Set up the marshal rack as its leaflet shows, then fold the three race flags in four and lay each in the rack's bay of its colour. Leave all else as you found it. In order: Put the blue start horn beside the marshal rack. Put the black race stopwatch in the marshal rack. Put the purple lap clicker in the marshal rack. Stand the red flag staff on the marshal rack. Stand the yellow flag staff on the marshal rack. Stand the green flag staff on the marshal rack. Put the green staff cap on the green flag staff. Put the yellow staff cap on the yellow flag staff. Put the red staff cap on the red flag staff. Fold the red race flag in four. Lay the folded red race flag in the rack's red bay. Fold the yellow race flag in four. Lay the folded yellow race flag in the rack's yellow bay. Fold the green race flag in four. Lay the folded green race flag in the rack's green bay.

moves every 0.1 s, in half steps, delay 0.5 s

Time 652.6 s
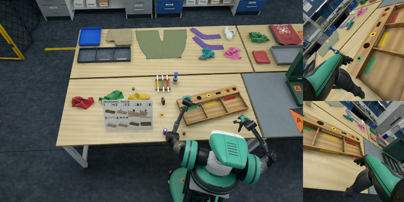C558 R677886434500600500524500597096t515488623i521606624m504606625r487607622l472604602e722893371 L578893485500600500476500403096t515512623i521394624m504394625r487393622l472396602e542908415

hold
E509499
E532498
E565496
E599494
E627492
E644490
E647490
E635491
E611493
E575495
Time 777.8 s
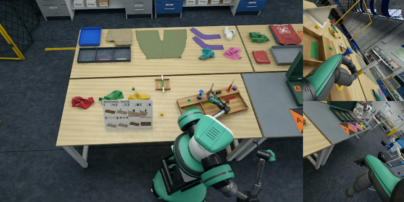C558 R696868361500600500595500531096t515488623i521606624m504606625r487607622l472604602e659877292 L637899524495500600600501505000t515455621i521448623m509447622r490457556l478458551e594906437

L497506506i501501502
Li500503500m500498501
Lt500495499m499503499
Li499501498r500499498l500500499
hold
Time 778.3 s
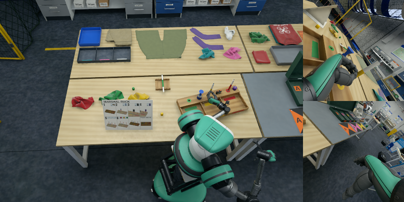C558 R696868361500600500595500531096t515488623i521606624m504606625r487607622l472604602e659877292 L637900524495500600600501505000t516458622i523446624m506446623r490459561l479460555e594906437

Ll500500498
L498498504r500500499
L497494503i500501500r500500499
L500492503e497500508
L500490503
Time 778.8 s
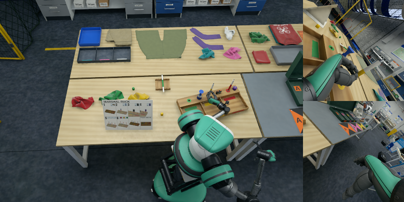C558 R696868361500600500595500531096t515488623i521606624m504606625r487607622l472604602e659877292 L637900524495500600600501505000t516460623i523448624m506445624r490460565l479461559e593906437

L498488504
L497488503
L497490503
hold
L498494504
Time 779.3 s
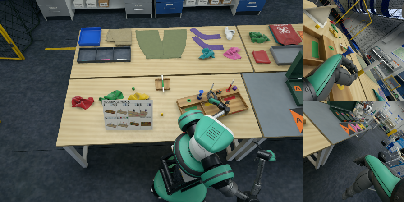C558 R696868361500600500595500531096t515488623i521606624m504606625r487607622l472604602e659877292 L637900524495500600600501505000t515459623i523447624m506446624r490459563l479461557e593906437

hold
hold
hold
Lt501500500i500499500m500499500
Lt501507501i500493501m501494501r500500501l500500501
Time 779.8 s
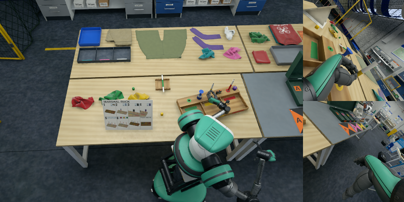C558 R696868361500600500595500531096t515488623i521606624m504606625r487607622l472604602e660877293 L637898524495500600600501505000t515458623i523448624m506446624r490459563l479461557e593906438

Lt501514501i501487501m501488501r500500502l500500502
Lt501515502i500486501m500488501
Lt500514501r500500502
L500500500t500506500l500500501
Lt500502500
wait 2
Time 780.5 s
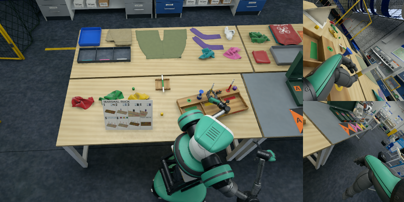C558 R696868361500600500595500531096t515488623i521606624m504606625r487607622l472604602e660877293 L637898525495500600600501505014t515467624i524439625m506438625r490459565l479461558e593906438

hold
hold
L500500503t500499500
L501500507i500501500
L502498509t500495499i500503499m500502499r500500499l500500499
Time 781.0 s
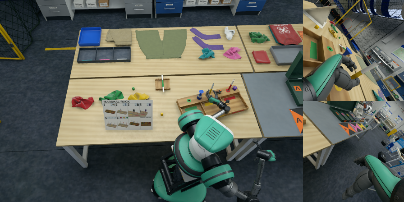C558 R696868361500600500595500531096t515488623i521606624m504606625r487607622l472604602e660877293 L637898525495500600600501505028t515475624i523432626m506432625r490459566l479461560e593906438

L504498510t500498500i500502500m500501500r500501500l501500500
L502498509t500496500i500502500m500501500
L503500506t500492498i500503499m500503499r500500498l500500498
Lt500501500i500499500m501500500r500499500l499500500
Lr500500501l500500501
L500498500m500499501
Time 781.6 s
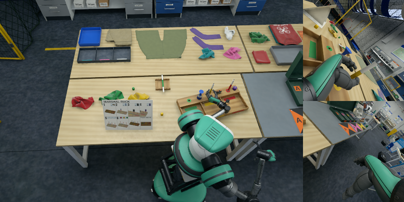C558 R696868362500600500595500531096t515488623i521606624m504606625r487607622l472604602e660877293 L637898526495500600600501505024t515473624i523434625m506433625r490459566l479461559e594905439

hold
hold
Lt500496500i500505500m500505500
hold
Lt500496500i500505500m500505500
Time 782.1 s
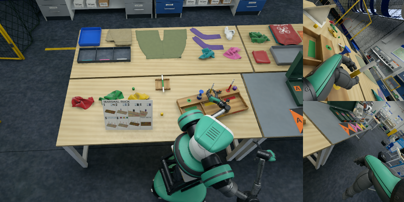C558 R696868361500600500595500531096t515488623i521606624m504606625r487607622l472604602e660877293 L638898527495500600600501505023t515472624i523434625m507434625r490460566l479461560e595905439

Lt500497500i500505500m500504500
Lt500497500m500503500
Lt500497500
Lt500492497i499504498m500504498r500500498l500500499
Lt502482493i499509496m500509495r500500497l500500497
Lt502479492i498510496m499511495
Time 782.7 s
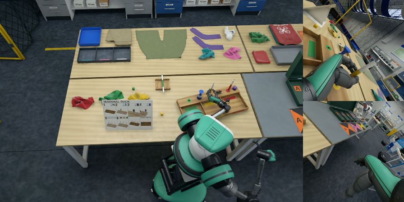C558 R696868361500600500595500531096t515488623i521606624m504606625r487607622l472604602e660877293 L638897527495500600600501505015t515469624i523439625m506439625r490460566l479461560e595905439

Lt502481493r500500497l501500497
Lt502479492i498511496m499511495r500500497l501499497
Lr500500497
Lt502480492i499510496m500510495r500500497l500500498
Lt502482493i499509497m499509496r500500497l500500498
L499500499t502483494m499509496l500500498
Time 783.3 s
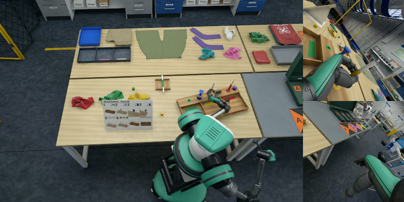C558 R696868362500600500595500531096t515488623i521606624m504606625r487607622l472604602e660877293 L638897527495500600600501505009t515465623i523442625m507441625r490460564l479461558e595905439

L497500494t502484494i499508497r500499498l500499498
L496500493m500508496r500499498
L496500493t501485495l500499499
L497500494t501486495i498507498m500507497r500499499l500499499
L497500494
